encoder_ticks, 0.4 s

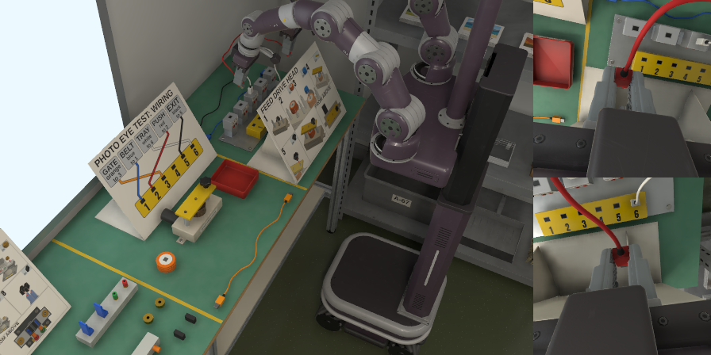R joints -5 24 29 74 -2 43 7, 545 -152 265, 17 -1 -99, -2 -100 1, 17. L joints -11 36 14 70 -3 45 12, 597 96 288, 25 0 -97, -1 -100 0, 17. Torso joints 810. Base. Camera -136 1421 1456, 29 -61 -73, -90 -44 1
1991,2325,2379,2894,2024,2534,2133,17,1925,2461,2213,2847,2009,2558,2189,17,810,0,0,2048

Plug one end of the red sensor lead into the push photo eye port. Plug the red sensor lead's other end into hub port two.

1999,2523,2354,2752,2030,2517,2122,0,1925,2460,2213,2847,2008,2557,2189,0,810,0,0,2048
